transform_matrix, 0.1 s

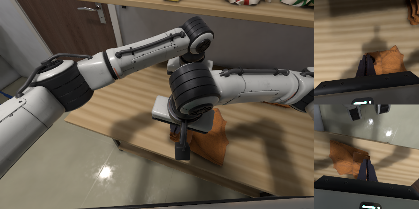R 351 -74 904, 26 -4 -96, 34 94 6, 4. L 526 -134 904, 28 -10 -96, -34 -94 0, 3. Base. Head -3 52. Camera 145 -4 1294, 62 -3 -78, -5 -100 0
right matrix: -0.903 0.339 0.264 0.351 0.342 0.939 -0.038 -0.074 -0.260 0.056 -0.964 0.904; gripper: 0.004
left matrix: 0.900 -0.337 0.275 0.526 -0.323 -0.941 -0.096 -0.134 0.292 -0.002 -0.957 0.904; gripper: 0.003
base: 0.000 0.000 0.000
head: -0.052 0.901

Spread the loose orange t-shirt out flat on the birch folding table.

right matrix: -0.902 0.341 0.264 0.351 0.343 0.938 -0.039 -0.075 -0.261 0.055 -0.964 0.904; gripper: 0.001
left matrix: 0.901 -0.337 0.275 0.526 -0.322 -0.942 -0.098 -0.136 0.292 0.000 -0.956 0.903; gripper: 0.000
